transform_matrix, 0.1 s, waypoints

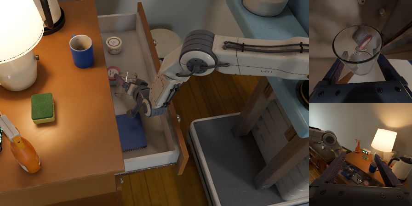R 458 -315 1196, 82 57 -9, 58 -81 8, 80. L 718 -211 746, 24 -86 -45, 82 -6 56, 74. Camera 839 517 1675, -18 -53 -82, -97 22 7
right matrix: 0.025 0.579 0.815 0.458 0.116 -0.812 0.572 -0.315 0.993 0.081 -0.087 1.196; gripper: 0.080
left matrix: 0.513 0.823 0.243 0.718 0.510 -0.064 -0.858 -0.211 -0.691 0.564 -0.453 0.746; gripper: 0.074

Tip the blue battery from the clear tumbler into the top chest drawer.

right matrix: 0.024 0.579 0.815 0.458 0.117 -0.812 0.572 -0.315 0.993 0.081 -0.087 1.196
left matrix: 0.463 0.853 0.242 0.719 0.513 -0.035 -0.858 -0.212 -0.723 0.521 -0.453 0.748; gripper: 0.064
